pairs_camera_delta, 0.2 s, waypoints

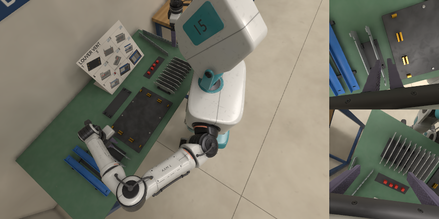R 74 -462 932, 7 38 92, -24 90 -36, 128. L -290 194 836, 7 38 92, 66 -71 24, 18. Base. Camera 929, -7 -38 -92

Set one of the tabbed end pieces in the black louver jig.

R: position x=+0 y=+0 z=+0 rotation rx=+0.0 ry=+0.0 rz=+0.0 | L: position x=-10 y=+23 z=+13 rotation rx=-0.5 ry=-2.9 rz=-6.9 | base forward=+0 left=+0 turn_left=+0.0
